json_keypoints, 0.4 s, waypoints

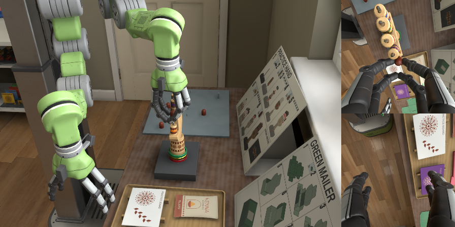R 200 -564 135, 0 1 -100, 98 -20 -1, 126, tips 18 -74 147, 18 74 147, -18 74 147, -18 -74 147. L 396 -334 238, -1 1 -100, 95 -31 -1, 13, tips 19 14 146, 18 -15 146, -18 -5 146, -18 6 146. Base. Camera 533 -1164 771, -14 84 -53, 99 13 -5
{"right": {"points": [200.9, -565.2, 254.6, 128.9, -549.2, 135.0, 272.0, -578.8, 134.2], "thumb": [18.4, -73.8, 146.7], "index": [18.4, 73.7, 146.7], "middle": [-18.4, 73.7, 146.7], "ring": [-18.4, -73.7, 146.7]}, "left": {"points": [397.1, -334.7, 357.8, 412.0, -339.0, 237.7, 380.7, -328.8, 237.9], "thumb": [18.6, 14.2, 146.3], "index": [18.4, -14.7, 146.1], "middle": [-18.4, -5.5, 145.7], "ring": [-18.4, 6.2, 145.6]}, "base": [0.0, 0.0, 0.000]}

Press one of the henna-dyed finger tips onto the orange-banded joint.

{"right": {"points": [200.8, -565.3, 254.5, 128.8, -549.3, 134.9, 271.9, -578.9, 134.1], "index": [18.4, 73.6, 146.7], "middle": [-18.4, 73.6, 146.7]}, "left": {"points": [396.7, -335.5, 351.7, 405.7, -338.5, 231.7, 386.7, -332.3, 231.7], "thumb": [18.6, 8.7, 144.4], "index": [18.4, -6.5, 143.4], "middle": [-18.4, 3.3, 141.9], "ring": [-18.4, -2.5, 141.8]}, "base": [0.0, -0.1, 0.000]}
